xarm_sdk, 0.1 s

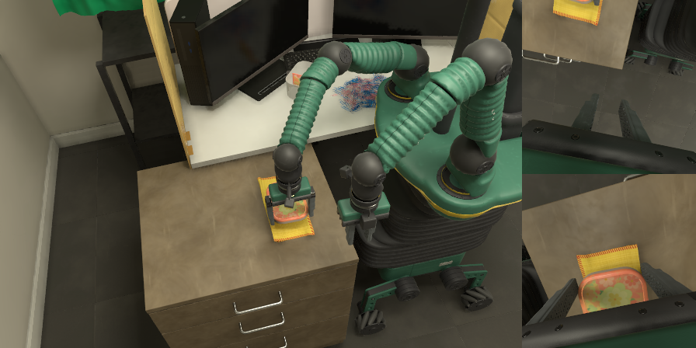R 520 110 42, -1 0 -100, 100 1 -1, 108. L 388 304 172, 0 0 -100, -100 0 0, 36. Base. Camera 671 887 1176, -6 -65 -76, -98 19 -8
right.set_servo_cartesian([520.0, 110.3, 42.5, -179.5, 0.2, 90.8])
right.set_gripper_position(833)
left.set_servo_cartesian([387.7, 303.6, 172.4, 180.0, 0.1, -90.1])
left.set_gripper_position(281)
base.move(0.0, 0.0, 0.0)

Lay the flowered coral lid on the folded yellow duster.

right.set_servo_cartesian([521.9, 126.1, 12.8, -179.8, -0.2, 90.2])
right.set_gripper_position(757)
left.set_servo_cartesian([387.7, 303.4, 172.3, 179.9, 0.1, -90.1])
